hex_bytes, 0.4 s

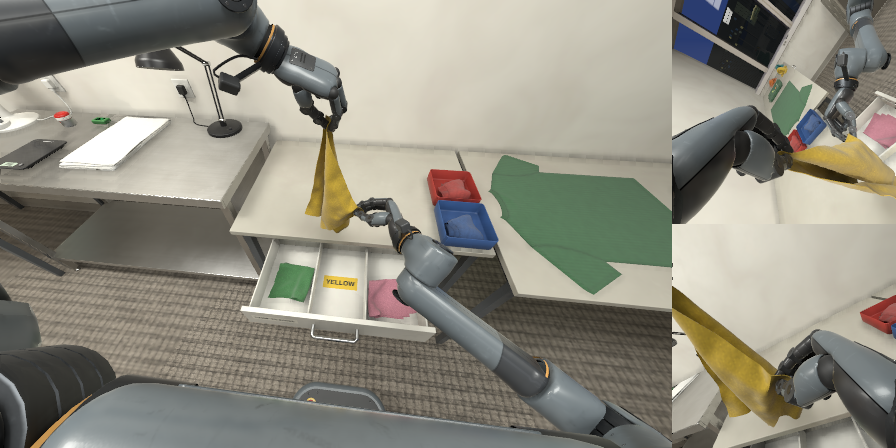R 59 429 400, -83 37 41, 43 -4 90, 0, tips 17 43 121, 24 55 124, 6 53 123, -14 43 56. L -19 222 454, 17 93 32, -98 13 14, 0, tips 18 -45 121, 24 -57 124, 6 -53 123, -14 -43 56. Base. Head 6 50. Camera 1483, 0 77 64, 100 0 0

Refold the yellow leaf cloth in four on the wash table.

82186371285E71179DFFF80080080080080080080080080080080080080881780F7A586854BFFF800800800800800800800800800800800800800800800800800
